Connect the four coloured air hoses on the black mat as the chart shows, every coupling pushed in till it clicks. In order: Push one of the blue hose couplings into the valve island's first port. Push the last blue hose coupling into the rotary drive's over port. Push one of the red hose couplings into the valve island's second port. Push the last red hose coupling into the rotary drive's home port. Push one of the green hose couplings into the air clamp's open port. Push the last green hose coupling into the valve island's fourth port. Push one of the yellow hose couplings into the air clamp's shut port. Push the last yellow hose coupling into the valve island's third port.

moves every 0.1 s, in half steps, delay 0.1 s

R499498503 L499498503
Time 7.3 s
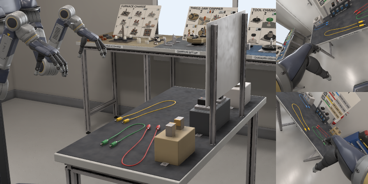C516 R411608687500600500599500488096t515488623i521606624m504606625r487607622l472604602e351624697 L439615799500600500401500512096t515512623i521394624m504394625r487393622l472396602e381631815

B502499499
B507496496
B514492492
B522488489
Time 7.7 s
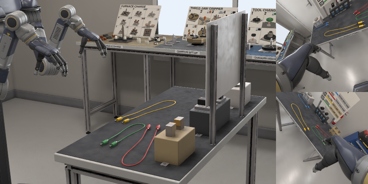C516 R412607685500600500599500487096t515488623i521606624m504606625r487607622l472604602e352623696 L441614797500600500401500513096t515512623i521394624m504394625r487393622l472396602e382631814

B529484485
R502502499 L502502499 B535480482
B540477479
B545474476
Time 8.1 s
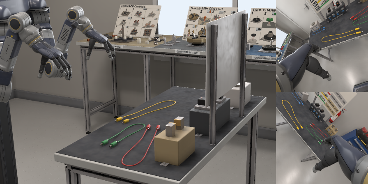C516 R418608672500600500598500482096t515488623i521606624m504606625r487607622l472604602e358623687 L453614782500600500402500518096t515512623i521394624m504394625r487393622l472396602e393631803

B549471474
B553469472
B556467470
B558466469
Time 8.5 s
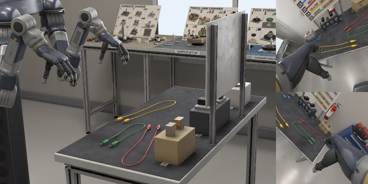C516 R427608649500600500597500474096t515488623i521606624m504606625r487607622l472604602e367624669 L470614756500600500403500526096t515512623i521394624m504394625r487393622l472396602e412631783

B559466469
B559466469
B558466469
B556467470
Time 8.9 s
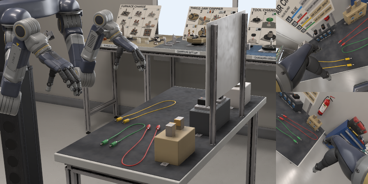C516 R435608621500600500594500465096t515488623i521606624m504606625r487607622l472604602e377624648 L488615723500600500406500535096t515512623i521394624m504394625r487393622l472396602e433631756

B554468471
B551470473
B547473475
B542476477
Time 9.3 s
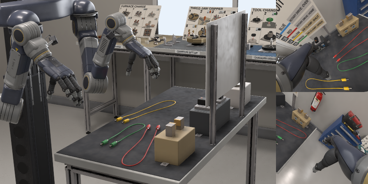C516 R439608596500600500590500457096t515488623i521606624m504606625r487607622l472604602e384624626 L501615693500600500410500543096t515512623i521394624m504394625r487393622l472396602e449631730

B537479480
B531482484
B524486488
B517490491
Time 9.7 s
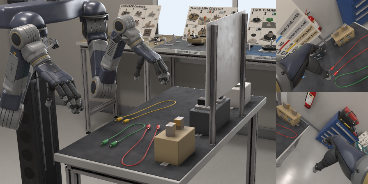C516 R441608579500600500588500452096t515488623i521606624m504606625r487607622l472604602e388624612 L509615672500600500412500548096t515512623i521394624m504394625r487393622l472396602e459631711

B510495494
hold
hold
hold
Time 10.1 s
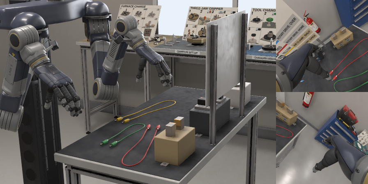C516 R441608575500600500587500451096t515488623i521606624m504606625r487607622l472604602e389624607 L510614668500600500413500549096t515512623i521394624m504394625r487393622l472396602e462631705

hold
hold
hold
Li499500500m500510500r500504501
